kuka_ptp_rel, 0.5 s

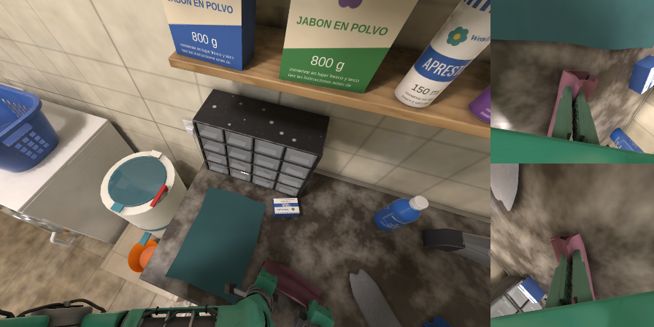R joints -21 -62 56 95 155 70 82, 351 -126 26, 48 9 -87, -86 -16 -49, 5. L joints -49 -40 43 93 126 96 121, 325 18 28, 48 9 -87, 86 16 49, 5. Torso joints 444. Base. Camera 253 44 753, 41 34 -85, 64 -77 0

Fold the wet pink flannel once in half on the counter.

R: PTP_REL {A1 -1.27, A2 -3.34, A3 -4.58, A4 3.34, A5 0.80, A6 -11.10, A7 6.71}
R: GRIP(28.1)
L: PTP_REL {A1 -5.24, A2 -1.23, A3 -2.35, A4 0.40, A5 -4.72, A6 -2.64, A7 8.04}
L: GRIP(27.8)
